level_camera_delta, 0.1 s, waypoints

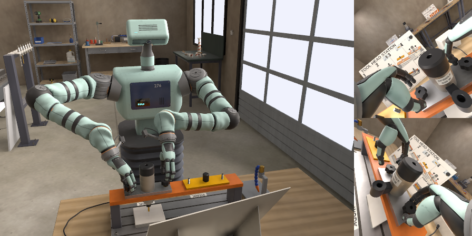R -177 576 890, 10 99 10, 66 0 -75, 32, tips 13 21 103, 18 64 105, 3 67 105. L -47 552 926, -13 99 -11, -36 5 93, 45, tips 13 -11 104, 17 -68 106, 3 -69 105. Base. Camera 1561, 0 34 94, 100 1 0

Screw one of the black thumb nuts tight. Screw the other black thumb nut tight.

R500501500500500500512t500490501i500504500m500500500 L498504497504485500492t500492499i500506499m500504499 B500500500
